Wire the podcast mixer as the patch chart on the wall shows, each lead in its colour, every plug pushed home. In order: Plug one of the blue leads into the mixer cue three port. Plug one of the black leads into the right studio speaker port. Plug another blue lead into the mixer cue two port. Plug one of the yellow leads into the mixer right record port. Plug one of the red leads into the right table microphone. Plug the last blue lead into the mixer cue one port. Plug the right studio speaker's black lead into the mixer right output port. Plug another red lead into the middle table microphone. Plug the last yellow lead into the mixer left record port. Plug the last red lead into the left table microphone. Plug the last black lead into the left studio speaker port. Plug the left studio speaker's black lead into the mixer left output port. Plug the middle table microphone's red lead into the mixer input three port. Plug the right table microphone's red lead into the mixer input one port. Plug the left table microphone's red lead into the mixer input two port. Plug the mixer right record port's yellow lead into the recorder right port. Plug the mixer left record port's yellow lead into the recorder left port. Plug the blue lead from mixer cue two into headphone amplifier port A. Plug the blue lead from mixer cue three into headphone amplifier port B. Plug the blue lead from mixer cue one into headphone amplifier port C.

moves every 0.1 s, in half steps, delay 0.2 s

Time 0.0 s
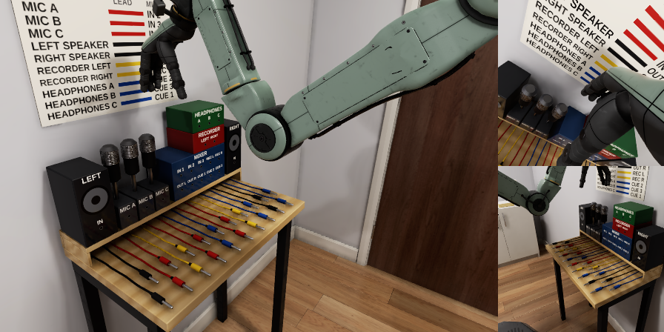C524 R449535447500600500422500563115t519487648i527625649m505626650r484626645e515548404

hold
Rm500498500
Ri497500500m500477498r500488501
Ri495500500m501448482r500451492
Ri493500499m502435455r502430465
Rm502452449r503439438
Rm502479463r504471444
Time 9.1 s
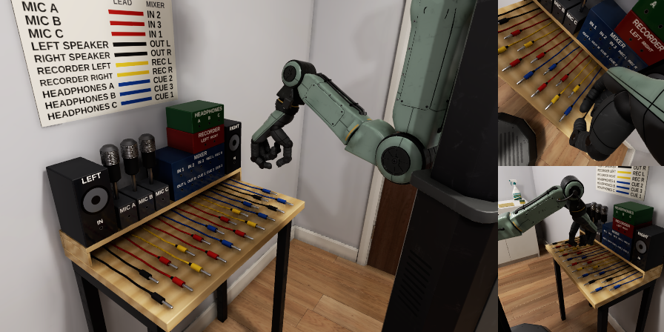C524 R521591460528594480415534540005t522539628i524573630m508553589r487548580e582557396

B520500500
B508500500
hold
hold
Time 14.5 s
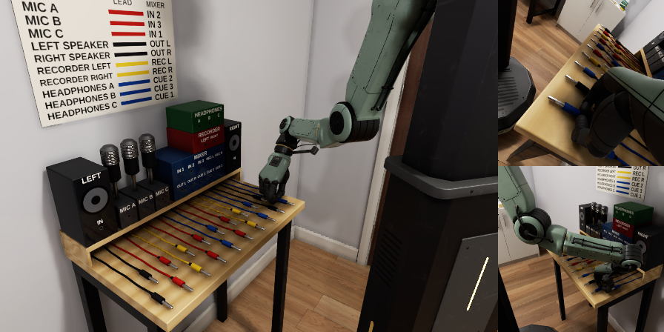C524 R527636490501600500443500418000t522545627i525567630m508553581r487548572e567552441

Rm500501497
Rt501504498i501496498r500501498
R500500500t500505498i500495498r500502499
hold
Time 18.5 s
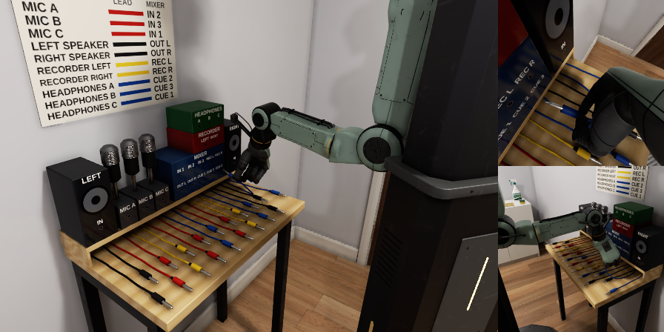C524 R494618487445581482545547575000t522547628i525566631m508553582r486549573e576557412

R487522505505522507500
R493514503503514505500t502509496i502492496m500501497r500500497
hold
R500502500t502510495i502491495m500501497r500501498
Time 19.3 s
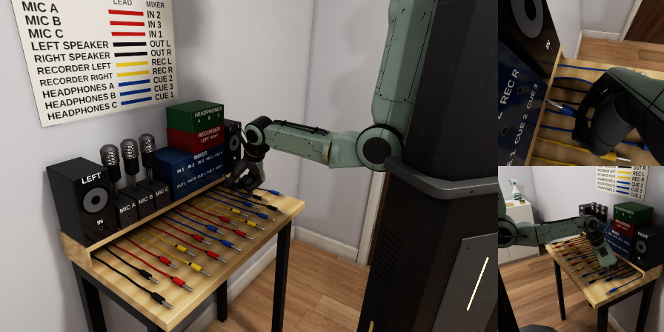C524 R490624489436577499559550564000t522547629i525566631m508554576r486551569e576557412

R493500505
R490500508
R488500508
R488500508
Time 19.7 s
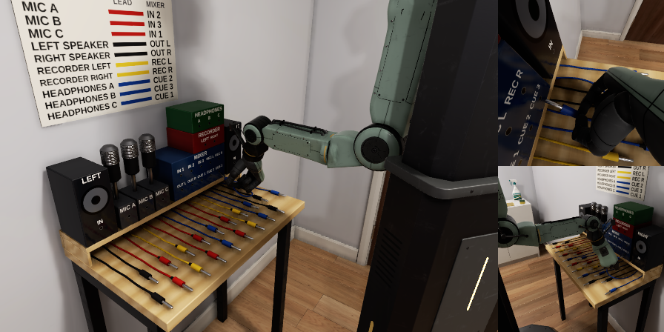C524 R489624490436577499559550564000t522547629i525566630m508554576r486552569e575557413

R490500506
R490500506
R490500506
R495496505500500498500
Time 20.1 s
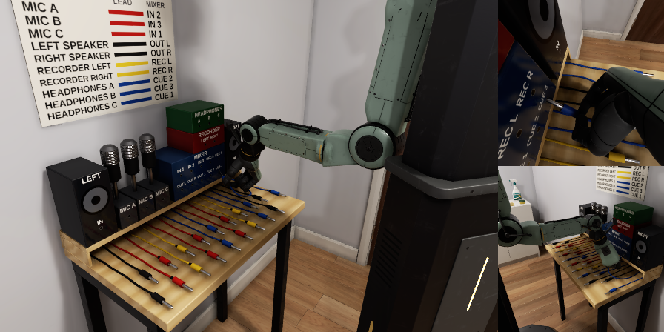C524 R486624491436577499559550564000t522547629i525566630m508554576r486552569e573557415

R496490507499498496500m500500499r500500499
R500482508497494495500
R502476511497492493500
R504474511497494493500
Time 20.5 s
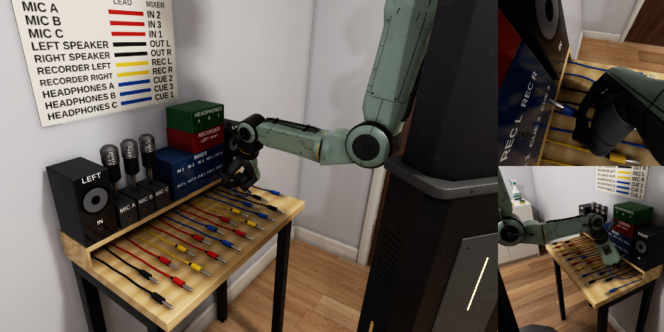C524 R486624492438579497559549564000t521547629i525566631m508554576r486552568e571557416

R504476511495494493500
R502476511496492491500
R502476511498492491500
R500480508497494493500
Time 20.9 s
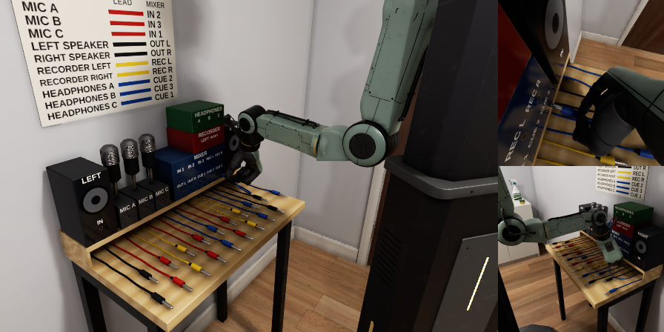C524 R488619492444582492559547565000t521547629i525566631m508554575r486551568e570556417

R501486506497496495500
hold
hold
hold
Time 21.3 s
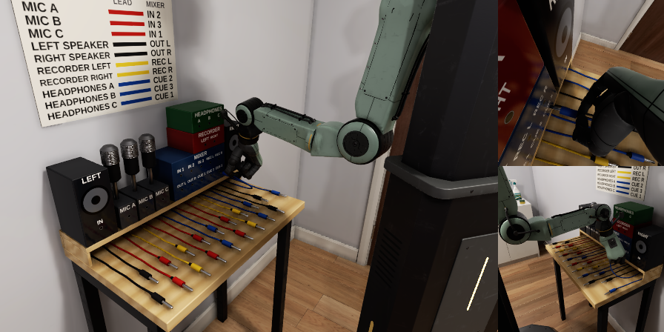C524 R489616494448585488559546567000t521547629i525566631m508554575r486551568e568556420

R495498503504500501500
R493496505506502501500
R488496508509504504500
R483498511511504505500
R481500512509504504500
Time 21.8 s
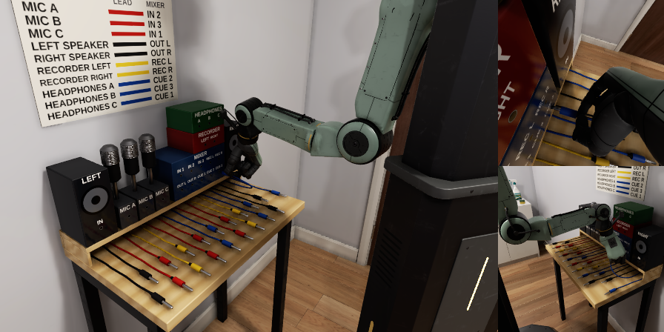C524 R488616494448585490559545567000t521547629i525566631m508554575r486551568e567556420

R478496514507504506500
R476496517507502506500
R476498517505502505500
R478496514503502505500
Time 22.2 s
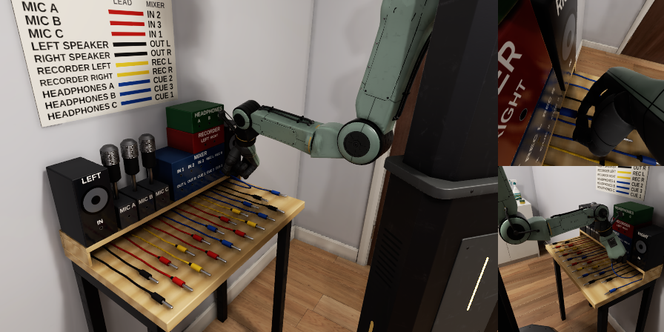C524 R486616496445584496560542568000t521547629i525566631m508554575r486551568e567556420

R478496515503502505500
hold
hold
R480496514t503508496i502491496m500500501r500500501
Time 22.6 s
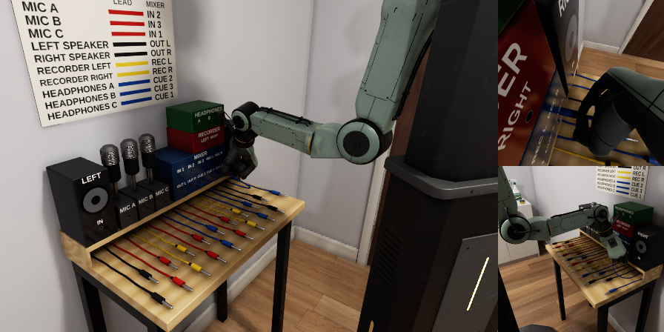C524 R485617497444583499560542568000t521547629i525566630m508554575r486551568e566556420

R483494511t502502498i500498498m500499506r500498505
R490494508t501495500i499505500m500499507r500497508
R495494505t502492500i499507500m500498510r500499507
R502496500t501492501i499507501m500500505r500499507
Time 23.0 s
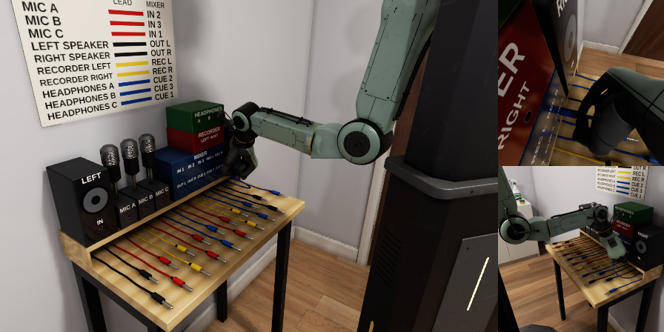C524 R485617497444583499560542568000t521547629i525567630m508554577r486551569e567556419

R510500494t501494501i499505501r500499505
R517498489t500498500i500501500m500500504
R518490492m500500503
R522482493t500501500i500499500
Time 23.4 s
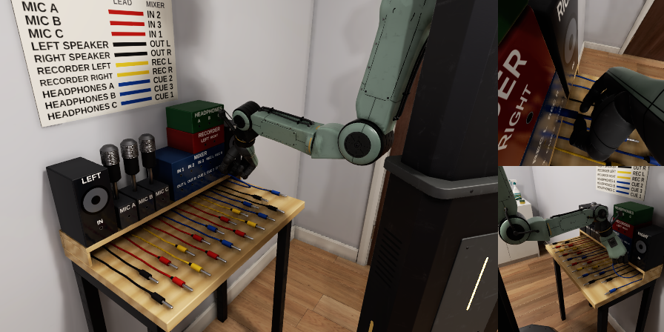C524 R485616497443582499560542568005t522539629i524574631m508553585r486548578e568556418

R529478490500496500500m499500501
R538476486498488498500
R545474482497476495500m500500501
R550478477497462493500
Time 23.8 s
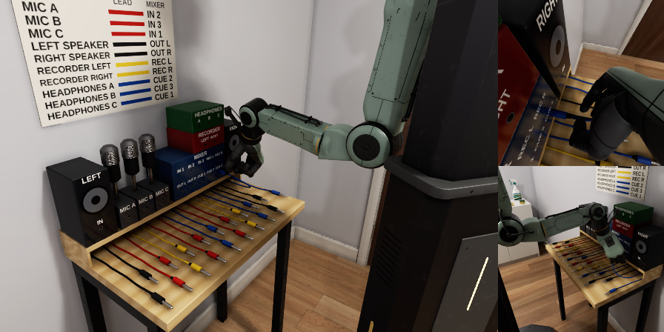C524 R490612495443582499559542569005t522539629i524574631m508552589r486548580e572557415

R551486473495450493500
R543492475496444491500
R533496481498440489500
R526500483499438487500
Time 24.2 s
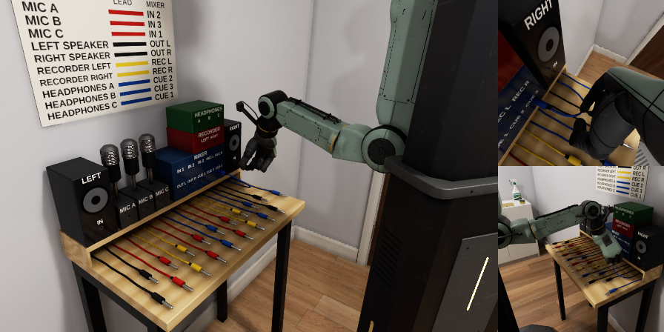C524 R501608489450584482540542582005t523539629i524574631m508552589r486548580e579557409

R522502486501436486500
R517504489505434487500
R514506491505432489500
R514506493507430489500
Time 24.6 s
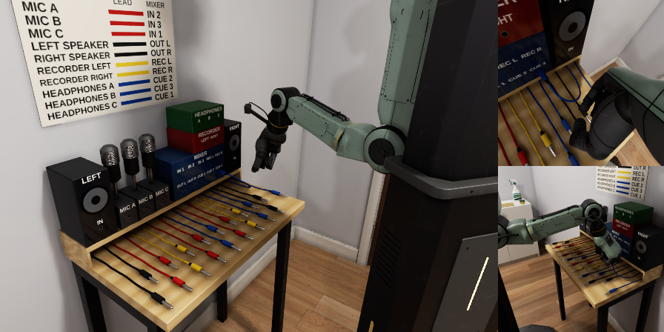C524 R508607484471588462502540592005t523539629i524574631m508552589r486548580e579557409

R514506493509428490500
R514508491510428490500
R513508489510428492500
R511506488512428494500
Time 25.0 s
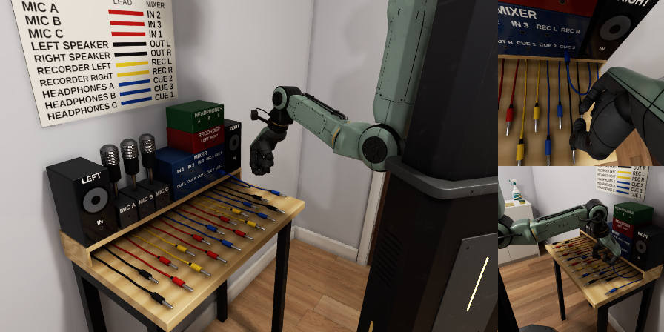C524 R513609482501591460457537582005t523539629i524574631m508552589r486548580e577557411

R510508492513430499500
R505510495511430505500
R503514497510430510500
R500516498509432512500
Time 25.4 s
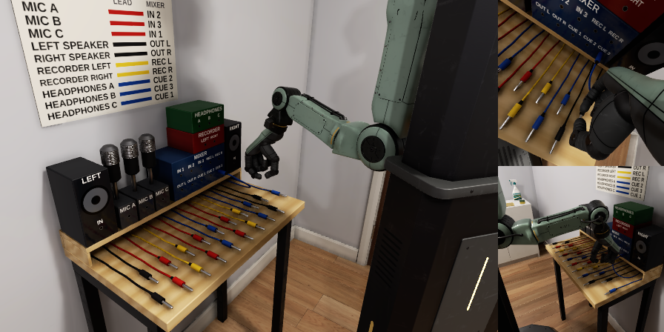C524 R516611480523594475421533551005t523539629i524574631m508552589r486548580e577557412

R500516498507434514500
R498516500503432515500
R498516500500430516500
R500518500500430518500
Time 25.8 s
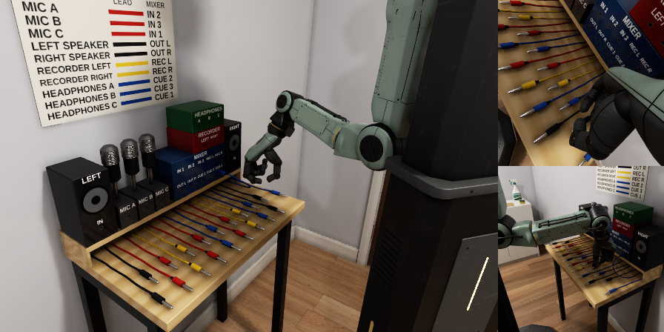C524 R517614480523597495403523505005t523539629i524574631m508552589r486548580e577557412

R500526500496430518500
R500534498494432515500
R500538500493440511500
R498538500492448508500
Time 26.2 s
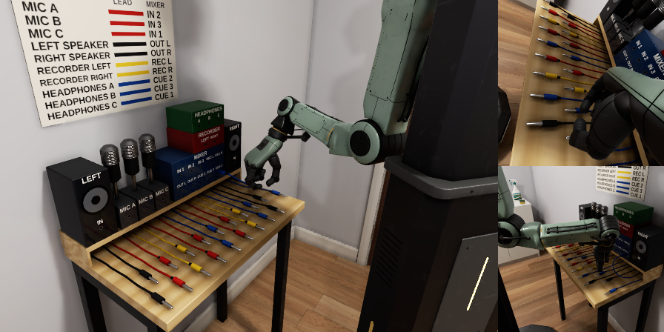C524 R516619481509600504412510453005t523539629i524574631m508552589r486548580e573556420

R498530500495462505500
R500520500495478503500
R500510500498490502500
hold
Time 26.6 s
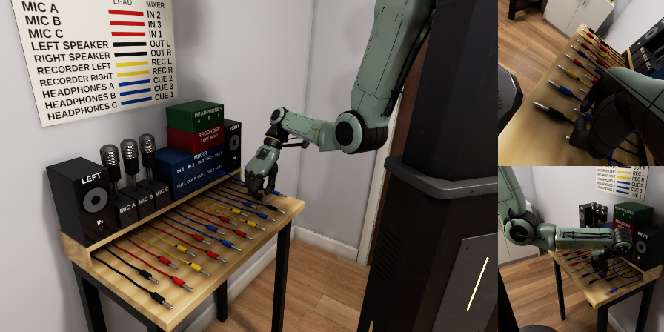C524 R515627480501600501437501423005t523539629i524574631m508552589r486548580e568555431

hold
R507506497
R512516492500498500500
R515526489
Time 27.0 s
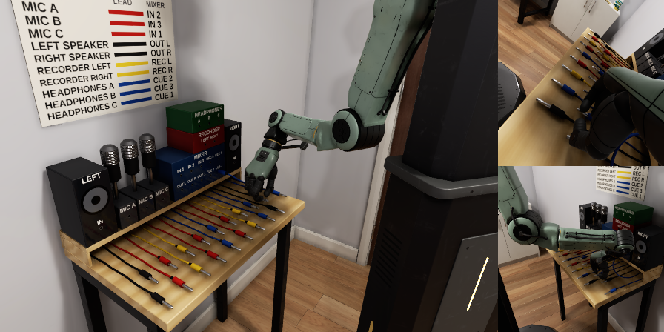C524 R515628480500600500440500420005t523539629i524574631m508552589r486548580e567554433

R513530489
R508526492
R502518498
R500508500
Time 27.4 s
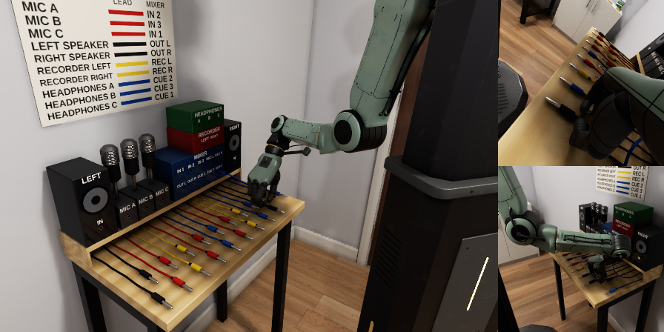C524 R518634478500600500441500419005t523539629i524574631m508552589r486548580e568554431

R500502500
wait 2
Rt500503500i501496500
Rt500504500i501495500
Rt500504500i501495500
